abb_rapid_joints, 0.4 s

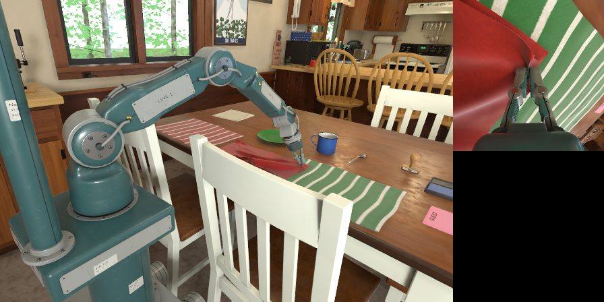R joints 105 60 68 -28 32 -29, -210 -681 791, -34 -30 -89, -73 -51 45, 2. Base. Camera -585 248 1232, 58 -71 -39, -77 -64 3
MoveAbsJ [104.6,59.9,67.6,-27.9,32.5,-29.2], vmax, fine, tool0;
g_MoveTo 1.9;
Set_base [0.0,0.0,0.0];

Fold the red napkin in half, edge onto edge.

MoveAbsJ [104.6,60.1,67.8,-29.1,31.4,-28.4], vmax, fine, tool0;
g_MoveTo 4.2;
Set_base [0.0,-0.1,0.0];
